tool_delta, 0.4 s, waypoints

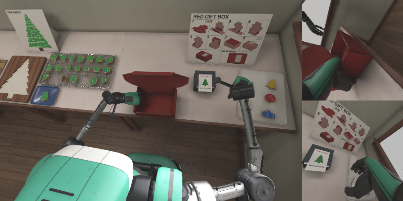R 308 770 347, 0 100 0, 54 0 84, 54, tips 15 12 125, 21 81 125, 4 81 125, -13 82 122, -27 84 109. L -197 939 387, 12 90 42, -98 3 20, 4, tips 15 -40 123, 21 -59 125, 4 -58 125, -12 -57 121, -27 -57 109. Base. Camera 1764, -11 92 38, 99 12 0

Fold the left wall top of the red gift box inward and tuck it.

R500500500500500500499t501499500i500500500m500500500r500500500l500500500 L489475507501500501496t504475488i499512495m500507497r501504498l500500500 B500500500
